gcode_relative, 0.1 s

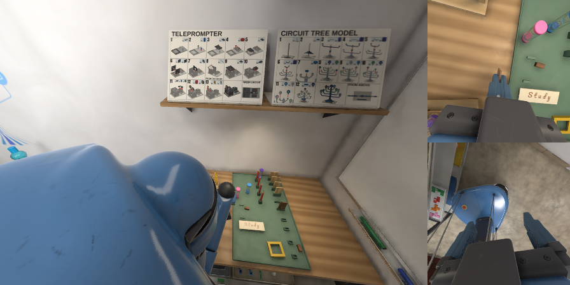R 227 -214 877, 0 0 -100, 0 -100 0, 94. L 362 442 907, 21 27 -94, 79 -62 0, 2. Base. Head 60 35. Camera 74 76 1641, 41 71 -57, 87 -50 0

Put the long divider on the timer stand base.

T2 G91 G1 X-8.9 Y12.5 Z0.3 A0.0 B0.1 C4.0 S0.3
